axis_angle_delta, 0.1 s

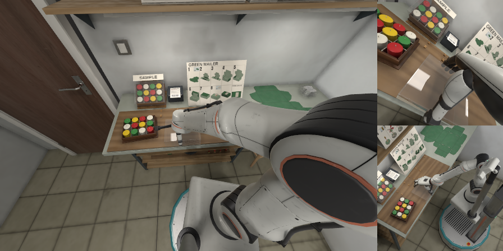R 435 300 53, 1 -1 -100, 96 27 0, 136, tips 23 -28 167, 30 158 172, 6 152 176, -18 151 172, -40 149 144. Camera 13 171 697, 58 10 -81, 18 -98 0

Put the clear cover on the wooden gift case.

position: 0.0 0.1 2.0; rotation: -0.42 0.76 -0.50 0.3; thumb: -0.4 0.6 0.2; index: 0.0 -1.4 0.5; middle: 0.0 -0.4 0.1; ring: 0.1 -0.4 0.1; little: 0.0 -0.2 0.1
